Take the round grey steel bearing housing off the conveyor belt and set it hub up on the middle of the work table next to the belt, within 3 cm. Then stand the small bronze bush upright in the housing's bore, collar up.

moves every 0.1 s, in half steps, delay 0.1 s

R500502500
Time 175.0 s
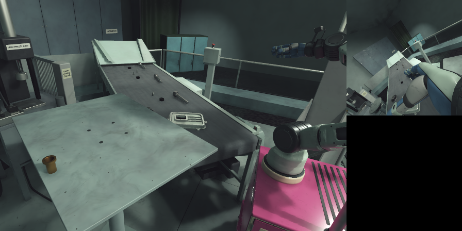C527 R619532495405525517519507598081t513490603i518589604m503590605r489590602l476588586e682552363

hold
Ri501500500r500491501l500498501
Rm501500500r500464495l502480506
Ri502500500m502500500r502446473l505455497
Rr502457456l506449473
Rl503468461
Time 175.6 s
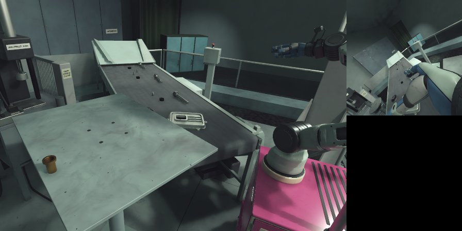C527 R619532495405525517519507598081t513490603i519589604m504590605r490553596l478565591e681552363

Rl502490471
Rl500500486
Rr500500496
R490510508r500500498l500500498
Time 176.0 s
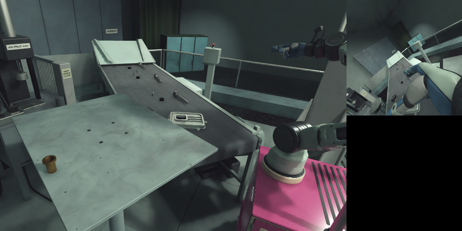C527 R619532495405525517519507598081t513489603i520589604m505590605r491533559l482533553e681552363

R472522520500502498500r500500498l500500499
R453534534r500500499
R440542543499502498500
R433548547499504496500
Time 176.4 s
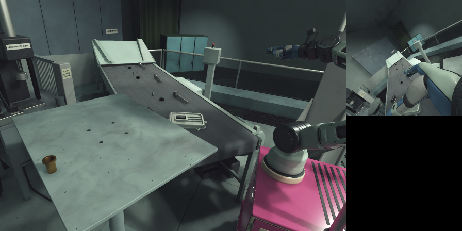C527 R613536499405525518520507598081t513489603i520589604m505590605r491533557l482532551e683548367

R425552552499506494500r500501499
R423554555499506494500
R423556555499506496500
R421558555499506494500
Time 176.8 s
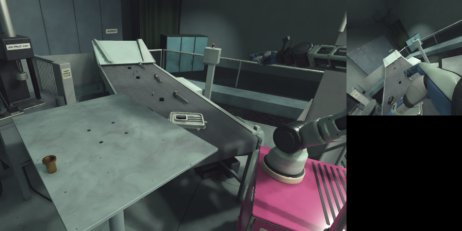C527 R597547511407530521524507597081t513489603i520589604m505590605r491534556l482532550e683533383

R421558555499506494500
R421558553499508494500
R424558551498508493500
R421558553498508491500
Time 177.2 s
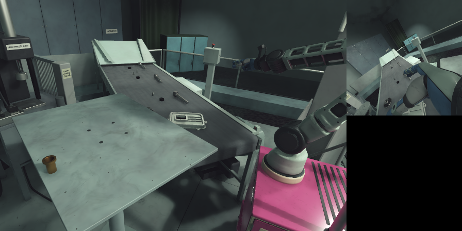C527 R580559523409534525529506596081t513489603i520589604m505590605r491534555l482532550e680517409

R423560553500508492500
R423562553500508492500
R424562551499508494500
R426562550499508494500
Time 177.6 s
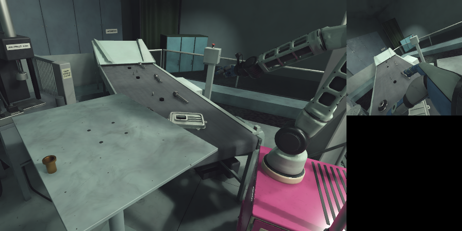C527 R563572535413540530535505594081t513489603i520589604m505590605r491534555l482532550e661506433

R424562549498506491500
R424564549498506491500
R424566549500508492500
R427564546499508494500
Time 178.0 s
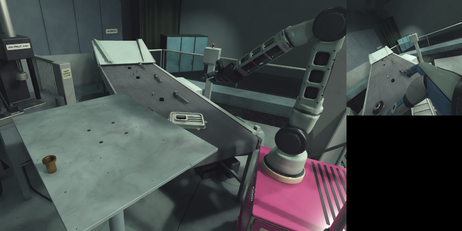C527 R546586547418546534540504592081t513489603i520589604m505590605r491534555l482532550e639504453

R427564546499508494500
R427566546499506494500
R427570546499506494500t500501500i500499500m500499500
R429568544499506494500t500505501i500492501m500495500
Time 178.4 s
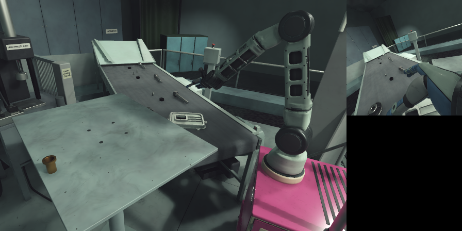C527 R529601558422551538545503589081t513489603i520589604m505590605r491534555l482532550e617509471

R429570544499506494500t500504501
R427572544499506494500t500507501m500495500
R430572542499504496500m500495500
R432572541501504496500t500507501i500497500m500498500l501500499
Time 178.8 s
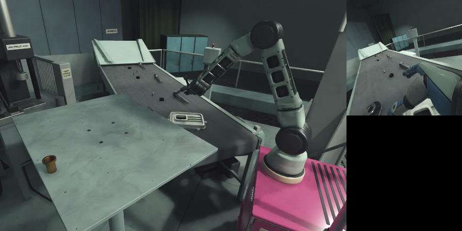C527 R514617568427555541549501587076t513494604i520581605m505585605r491534555l482532550e597519485

R433574539t500515501i500492501m500493500r500500498l501500498
R431576539500502498500t500504500i500498500m500497500r501500500l501500500
R435574539t500496499i500503500m500499500r500500501
R440570535m500502500r500500501l500500501
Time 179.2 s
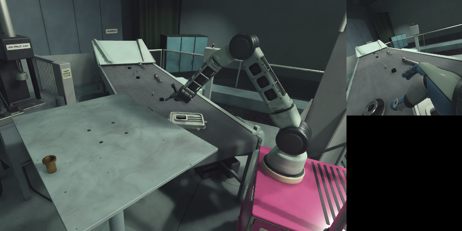C527 R498633578429557542551500586058t513506605i520576606m505578605r492534554l482533549e580534496

R447564530
R455554524
R465542518
R479524511
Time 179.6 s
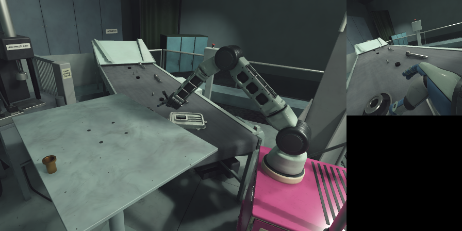C527 R486647585430557542551500586069t513499604i520580606m505580605r492534556l482532550e568548503

R493510504
hold
hold
hold
R500500498
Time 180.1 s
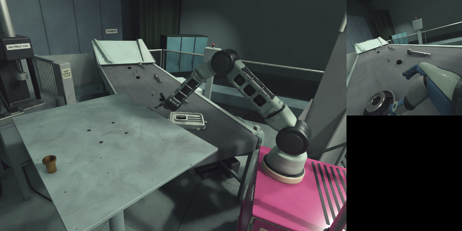C527 R483650586429557542551500586069t513498604i520581606m505580605r492534556l482532550e566552504

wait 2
R499500498
R479506501
R460514504
R449522508499500498500
R446524511e476544513
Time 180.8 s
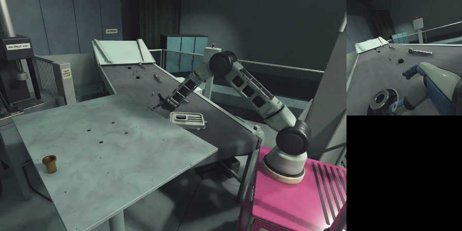C527 R479652587429557542551500586069t513498604i520581606m505580605r492534556l482532550e563555505

R450526512
R458526512
R467524510
R475522510
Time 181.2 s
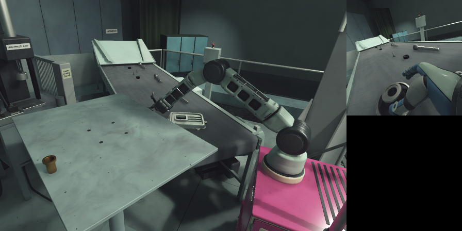C527 R468658590430558542552500586069t513498604i520581606m505580605r492534556l482532550e557566507

R481516510
R486514507
R493508502
hold
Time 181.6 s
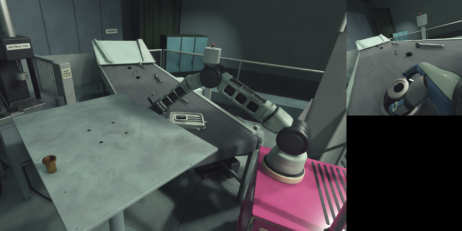C527 R463662592430558542552500586069t513498604i520581606m505580605r492534556l482532550e554572509

hold
R500502502t500505500i500497500m500496500
R497506503t500506500i500496500m500495500
Rm500495500
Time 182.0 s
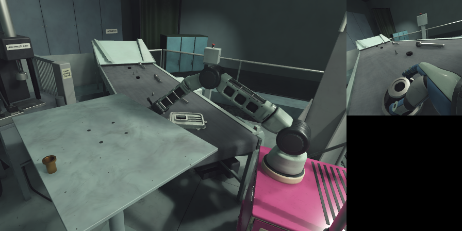C527 R463663593430558542552500586065t513501604i520579606m505578605r492534556l482532550e554573509

Rt500506500i500496500m500495500
Rt500505500i500496500m500495500
Rt500502500i500496500m500495500
Rt500499500i500496500m500495500
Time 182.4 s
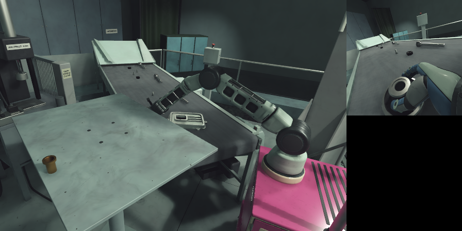C527 R462663593430558542551500586055t513506604i520574606m505572605r492534556l482532550e554574509

Ri500496500m500495500
Ri500496500m500495500
Rt500501500i500496500m500499500
Ri500496500m500501500
Ri500495500
Rt500509500i500497499m500495499
R500498498t501525497i499489498m500487497r500500498l500500498
R500490498t503539490i498482496m499481494
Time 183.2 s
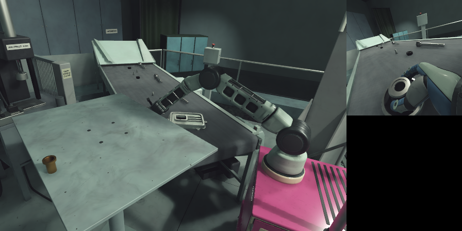C527 R463663593430558542552500586051t513505604i520568606m505569605r492534556l482532550e554574509

R500480498t503542488i498479496m499480494r500500497l501500498
R500464498t504543487i498477495m499478493l501501498
R502452500t507542487m500477493r500500498
R502444499r500500498l500500498
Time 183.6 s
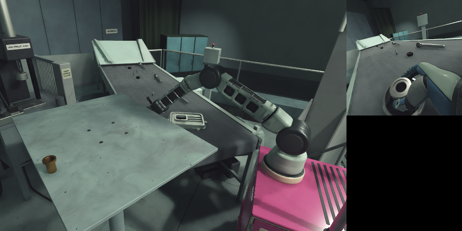C527 R462660593430558542551500586047t509508604i519566605m504568605r492534553l483533548e555572509

R502448499r500500498l500500498
R502464499
R502488499r500500498l500500498
hold
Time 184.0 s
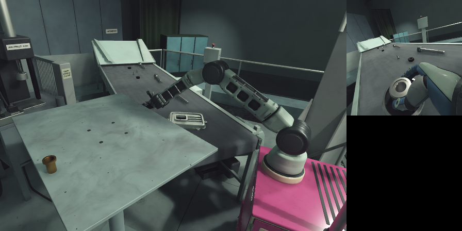C527 R462650593430558542551500586047t510508604i519566605m504567605r492534551l482533545e557566508

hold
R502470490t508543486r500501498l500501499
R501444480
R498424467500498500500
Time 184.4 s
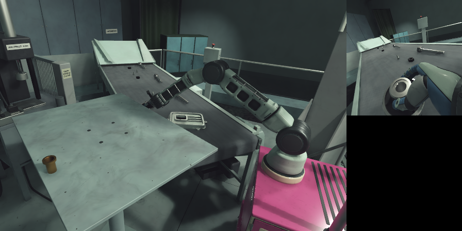C527 R462649592430558542551500586046t510508604i519566605m504567605r492534549l482533544e558565507

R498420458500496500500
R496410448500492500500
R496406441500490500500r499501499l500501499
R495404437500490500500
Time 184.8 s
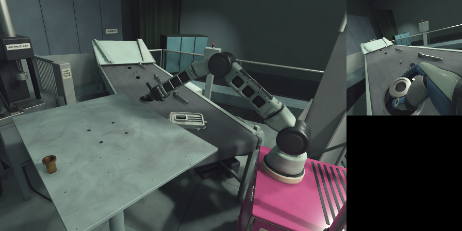C527 R461632584429558540549500587046t512508604i519567605m504567605r492535548l482534543e563553502

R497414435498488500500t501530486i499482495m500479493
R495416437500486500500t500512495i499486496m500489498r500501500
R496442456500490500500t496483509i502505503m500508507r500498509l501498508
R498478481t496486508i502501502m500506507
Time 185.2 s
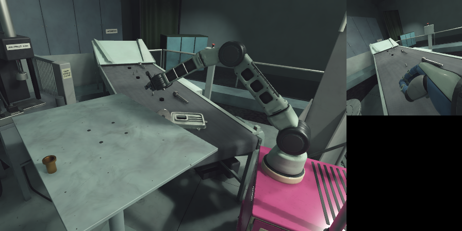C527 R460611570425558533541500591000t516544596i518549603m505540598r491536547l482535542e571540494

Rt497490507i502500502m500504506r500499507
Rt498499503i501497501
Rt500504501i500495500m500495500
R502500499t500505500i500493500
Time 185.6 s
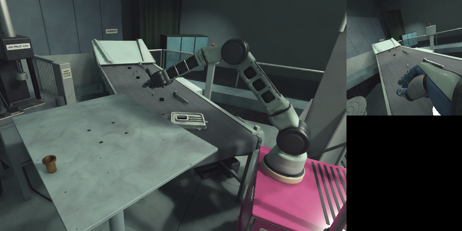C527 R459609568425558532539500592003t513532605i520549606m505546606r491534556l482533550e572538493

Rt500505498i499494499m500498499
R505502497500500498500t501512495i498495497m500495497r500500499l500500499
R519512488506498491500t500503498i500504500m500502499
R534522480512498484500t500488501i501513501m500514501
